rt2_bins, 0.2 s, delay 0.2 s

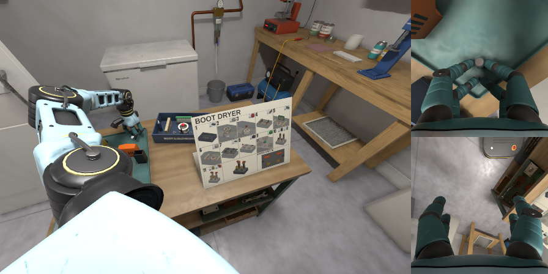R 382 -260 313, 0 0 -100, 0 100 0, 112, tips 19 -66 131, 19 66 131, -19 66 131, -19 -66 131. L 262 695 22, -9 -2 -100, -19 98 0, 15, tips 18 15 131, 19 -16 132, -19 -9 130, -19 9 129. Base. Head 42 48. Camera 111 54 606, 49 45 -75, 67 -74 0

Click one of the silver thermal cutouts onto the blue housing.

0 128 128 128 128 128 128 0 128 128 128 128 128 128 128 128 128 128 128 128 128 128 128 128 128 128 192 128 129 128 128 128 127 128 123 129 128 132 129 128 128 128 128 128
